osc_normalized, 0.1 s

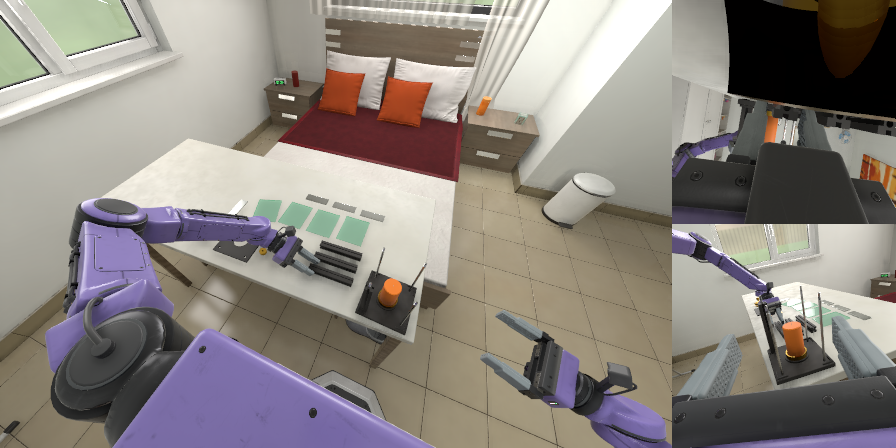R 356 -227 189, 28 96 4, 96 -28 0, 94. L 426 246 24, 3 -84 -54, 100 3 0, 34. Base. Camera 120 30 695, 58 25 -77, 40 -92 0

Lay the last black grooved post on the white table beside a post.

[0.000, 0.000, 0.000, 0.000, 0.000, 0.000, -1.00, 0.002, -0.004, 0.107, 0.000, 0.000, 0.000, 0.27, 0.000, 0.000, 0.000]
